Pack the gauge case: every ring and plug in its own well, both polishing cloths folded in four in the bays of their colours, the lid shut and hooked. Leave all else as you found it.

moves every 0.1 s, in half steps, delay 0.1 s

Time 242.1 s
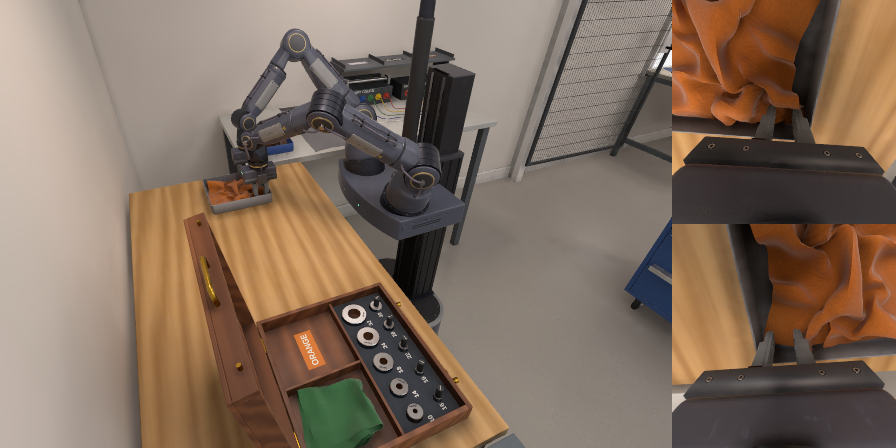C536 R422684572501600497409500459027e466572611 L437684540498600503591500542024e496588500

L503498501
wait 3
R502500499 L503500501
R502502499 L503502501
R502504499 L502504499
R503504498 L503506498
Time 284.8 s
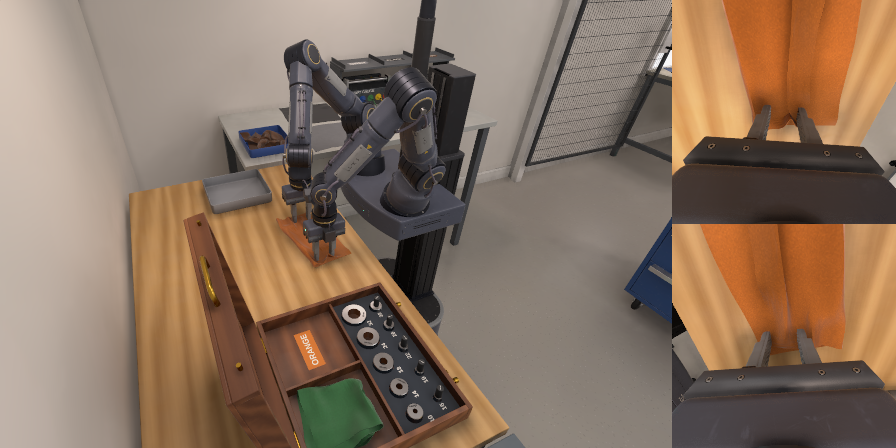C536 R475686512500600500409500458037e475572568 L495686466500600500591500542037e542565466

L501504502
hold
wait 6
L504504502502500499504
L505504504
L505504504500500500508
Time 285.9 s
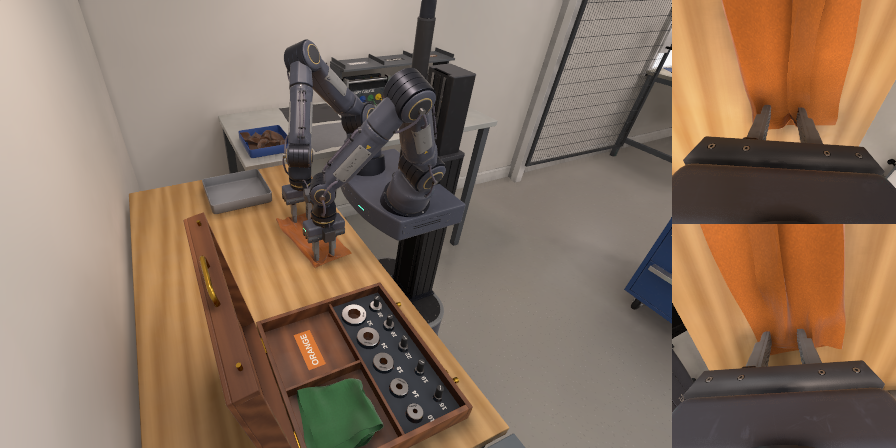C536 R475686512500600500409500458037e475572568 L495686466501600501591499542037e542565466

L508504505
L508504505500500500512
L505504504
L505504504502502499504
L508504505
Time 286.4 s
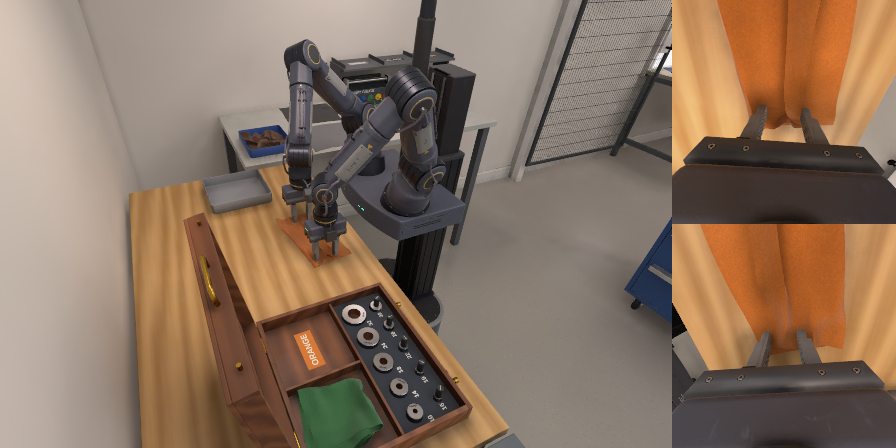C536 R475686512500600500409500458037e475572568 L496686467501600500591499542052e543564466

L507504503500500500504
L508502505
L508504505500500500506
L508504505
L505504504
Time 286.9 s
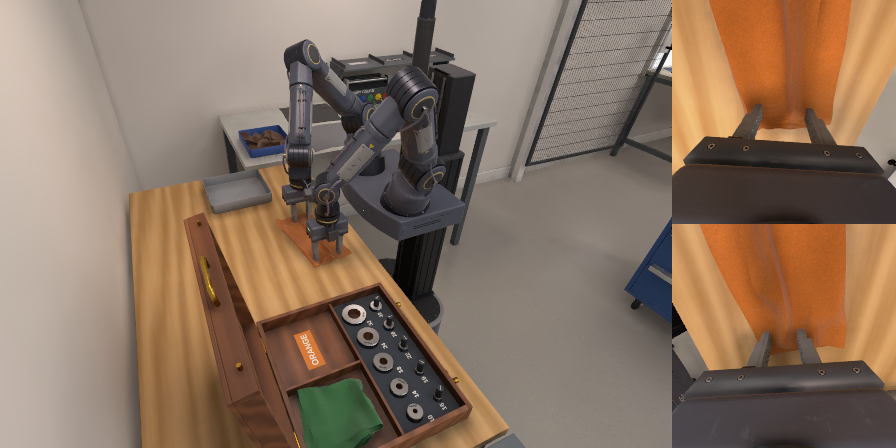C536 R475686512500600500409500458037e475572568 L497686468500600500591500541062e543564466

L505504504501500497500
hold
hold
R503492501 L504492502
R503482501 L502478503
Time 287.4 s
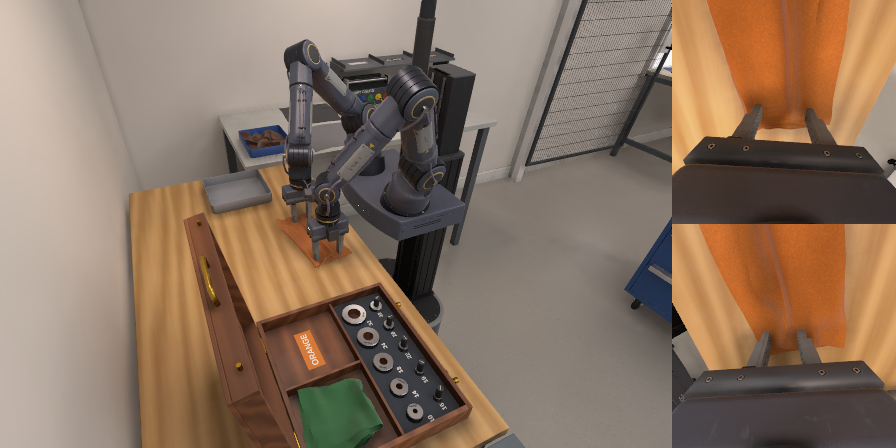C536 R475686512500600500409500458037e475572569 L497686468501600500591499541062e544564467

R502468503 L500460500501498502500
R500458504500500500505 L500446500499494503500
R498452508 L501444502498484501500
R492448514500500500513 L498446504500474500505
R487450520 L495452503500468500500
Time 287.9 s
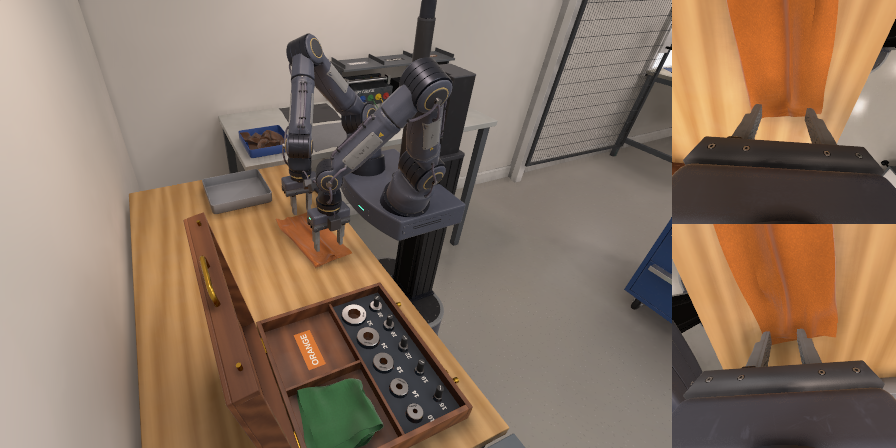C536 R475677513500600500409500458039e477568573 L498675468500600500588500547062e552560470

R483452525500500500508 L494458501500466500503
R480454529 L494462501500468500500
R480456529500500500506 L495460503500468500500
R483464525 L495464503500470500500
R486468518 L494470501500476500500
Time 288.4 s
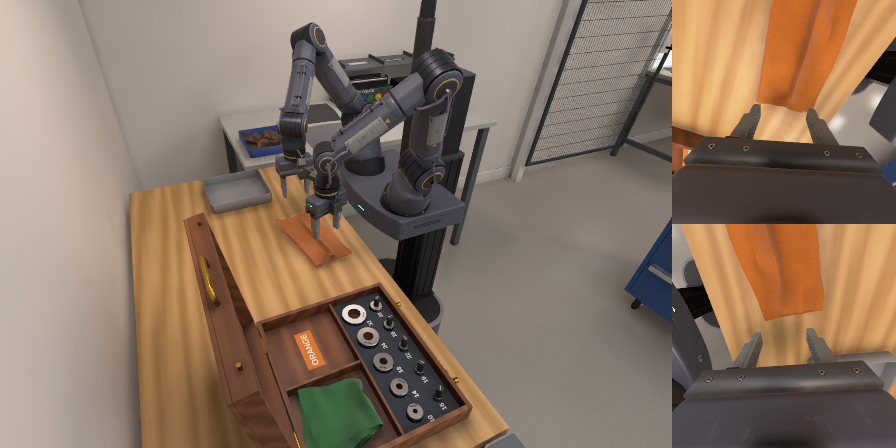C536 R469663520500600500409500458064e480562587 L496662468500600500568500574065e558556475

R490476514 L496480500500482500500
R494484509 L500488500500488500500
R499492506 L501494502
R501496502500500500505
L501498502
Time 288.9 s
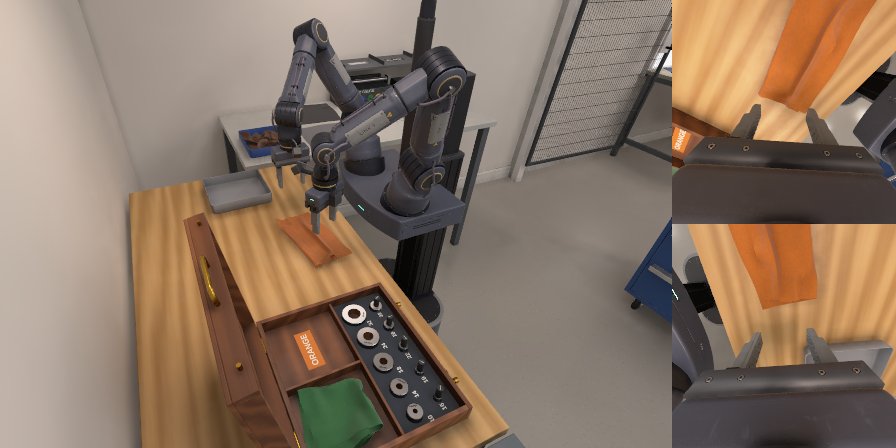C536 R467658522500600500409500458064e480561590 L495658468500600500558500581065e559556476

R501500502
hold
R501500502500500500497
hold
R501498502
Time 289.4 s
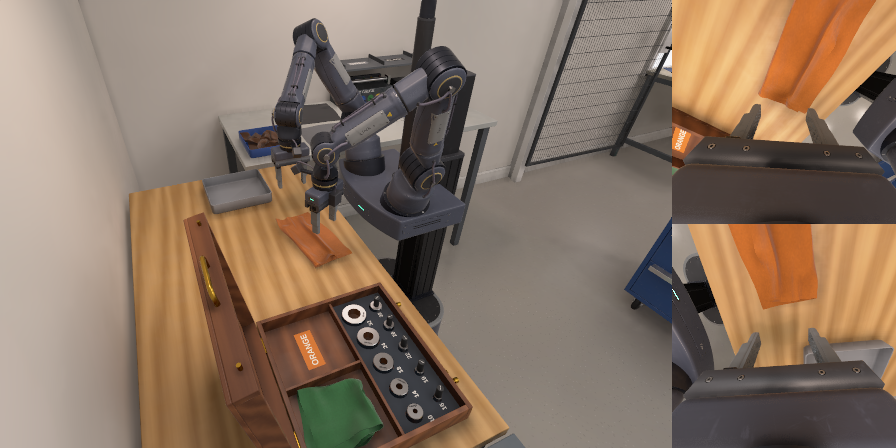C536 R467658522500600500409500458069e480561589 L495658468500600500558500581065e559556476

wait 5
L502500503
hold
hold
L501498502
hold
hold
R499498506 L500500504500494500500
R497498511500502500500 L498502508500488500504
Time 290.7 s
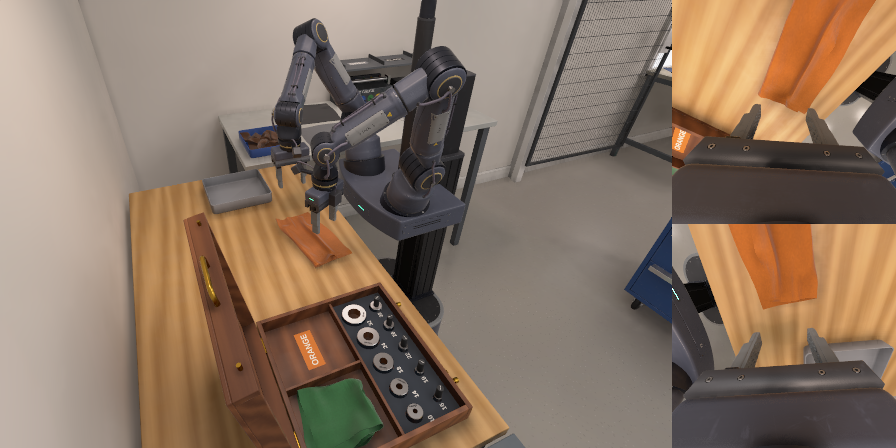C536 R467658522500600500409500458066e480561590 L495658468500600500558500582065e559556476

R496498517500504500500 L496506512500482500500
R492496521500506500500 L493510516500476500500
R489496524500508500500 L491512520498472501500
R490496525500508500500 L491512520498468501500
R492494524500506500500 L491510520500468500500
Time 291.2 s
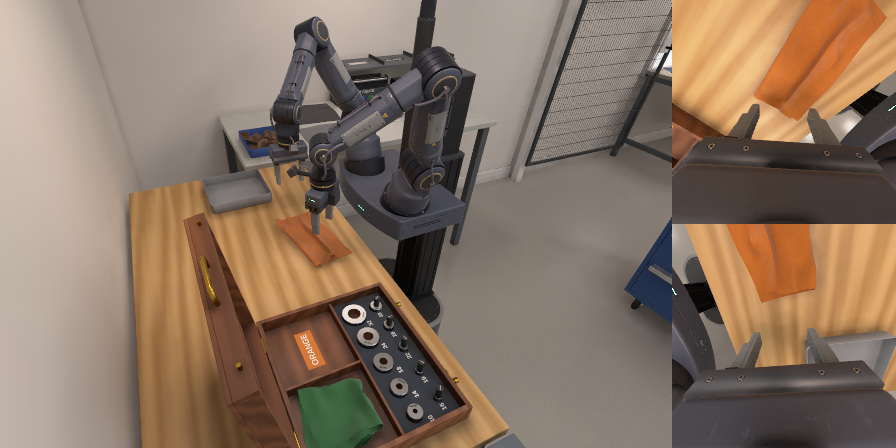C536 R465657527500600500407500463066e481560594 L493661472500600500539500592069e556556476

R492492524500506500500 L490510518500468500500
R491494527500508500500 L490510518500466500500
R491494527500508500500 L491510520500468500500
R492496524500508500500 L491510520500468500500
R490496522500506500500 L490510518500468500500
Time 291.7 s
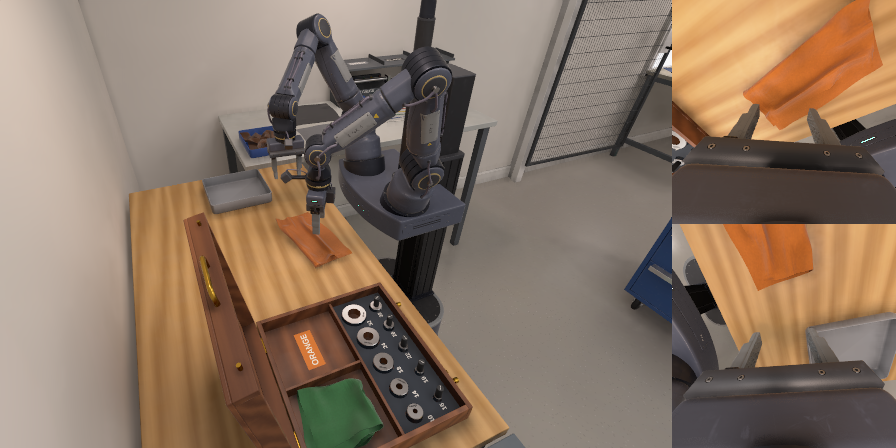C536 R462656533500600500405500469066e483559598 L490664476500600500511500599069e551556477

R490494525500506500500 L490510518501468502500
R490494525500508500500 L491510520501468502504
R491494527500508500500 L491510520500466500500
R493494526500508500500 L489512521500466500500
R492494524501508502500 L489512521500468500500
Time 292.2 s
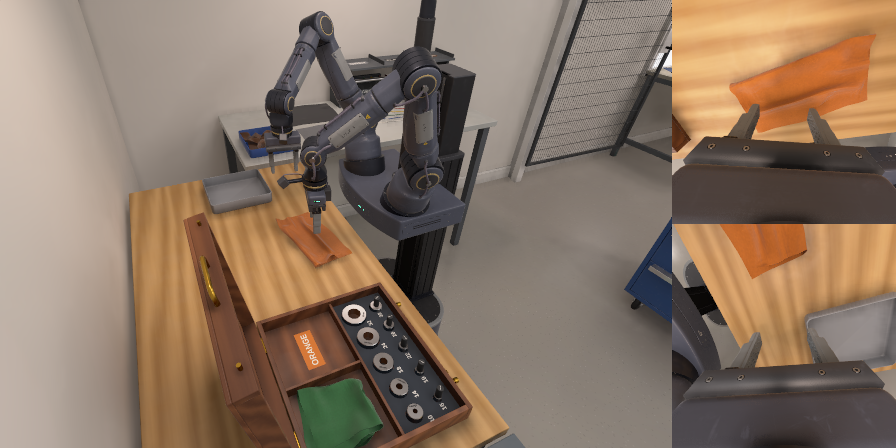C536 R459655541500600500403500476066e485557604 L487667482500600500476500597069e545557479

R490496522501508502500 L490510518500468500500
R490496522500506500500 L490512518500468500500
R490496525500508500500 L490516518498468501500
R490496525500510500500 L493532516498476501500
R490494525500510500500 L495550515500484500503
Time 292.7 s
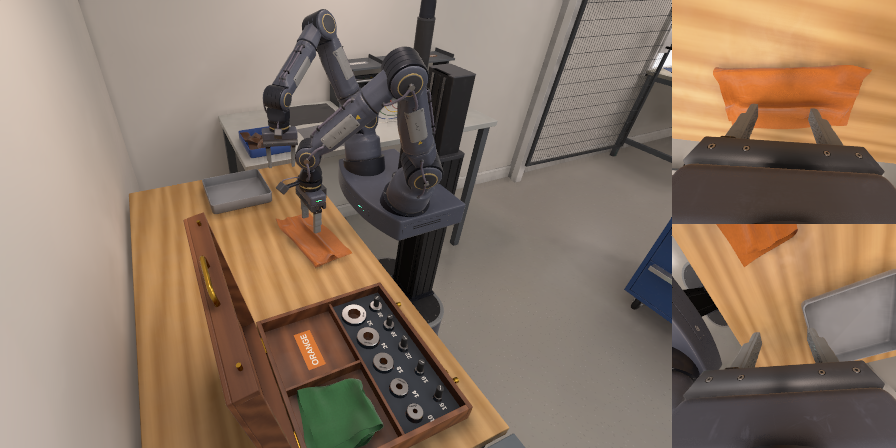C536 R456654546500600500402500483066e487557607 L484671486500600499450501587073e540558482

R490494522500508500500 L498552508
R493494519500508500500 L500542504
R497494514500508500500 L502530503501500502500
R500496507 L504520502501500502495
R502498503500502500500 L503508501
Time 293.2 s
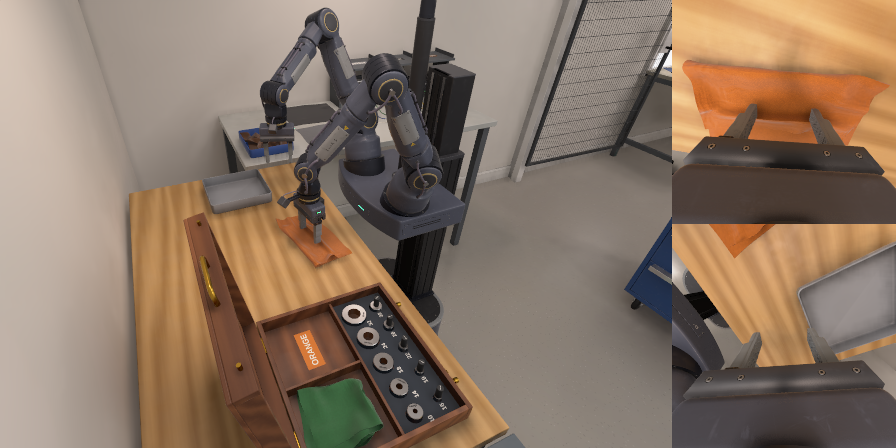C536 R453653552500600500400500492066e489556611 L483684488500600500444500583076e529562483

R501498502
hold
hold
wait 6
R504498500
hold
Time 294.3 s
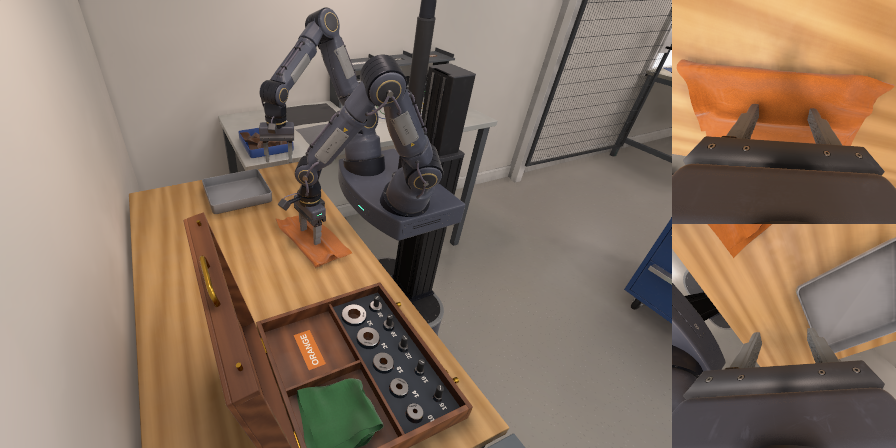C536 R453653552500600500400500492066e489556611 L483684488500600500444500583071e529562483

hold
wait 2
L501504502
L503506501
L502506499
L500504500
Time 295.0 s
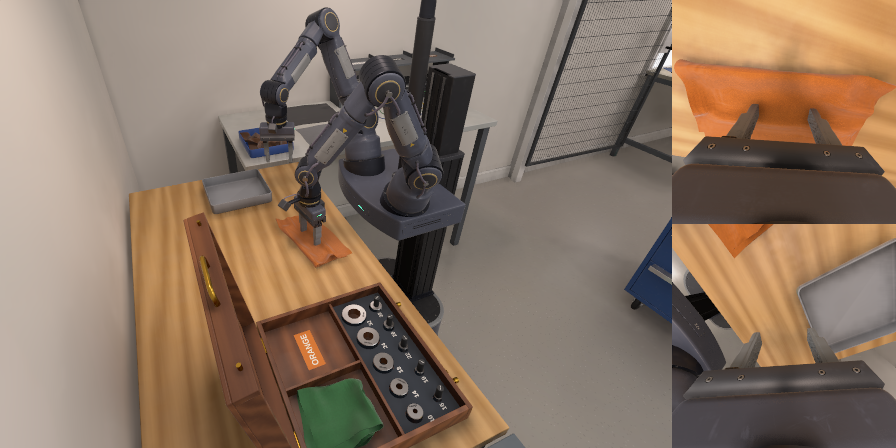C536 R454652552500600500400500492066e489556611 L483685488500600500444500583071e528562483

L500504500
L501506502
R500500500
hold
hold
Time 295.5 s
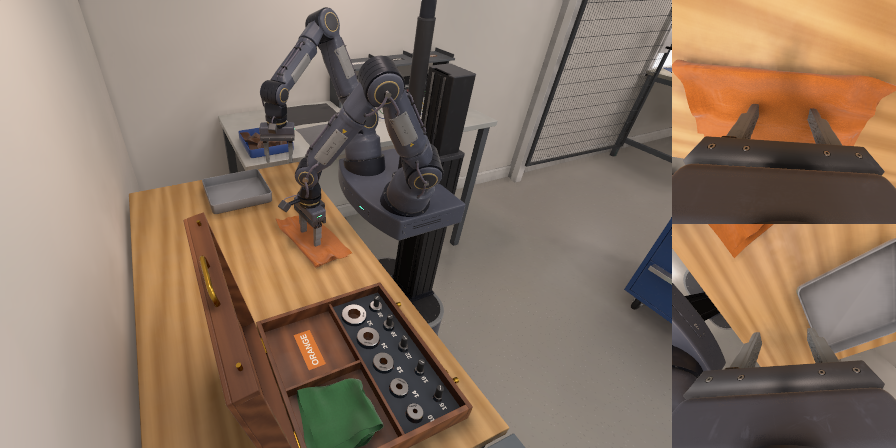C536 R454653552500600500400500492066e489556610 L483686488500600500444500583071e527563483

hold
hold
L503504501500500500494
hold
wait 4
L501506502500500500493
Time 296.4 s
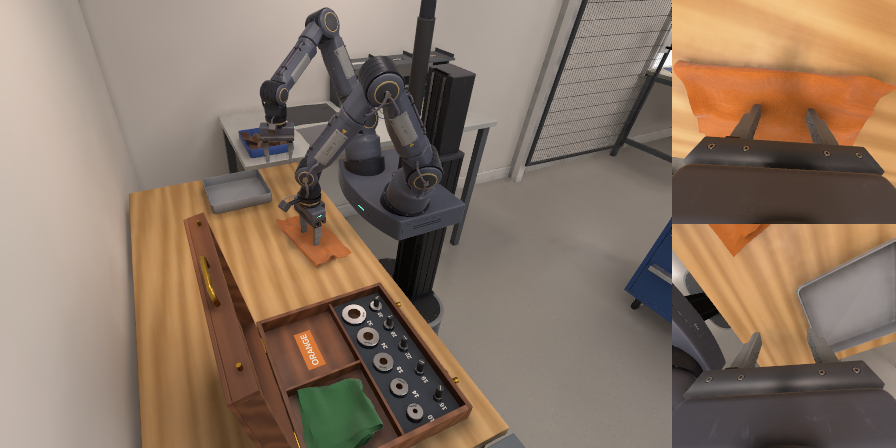C536 R453653552500600500400500492066e489556611 L483686488500600500444500583066e527563483

hold
L502504499
hold
L503504501500500500495
hold
L503506501
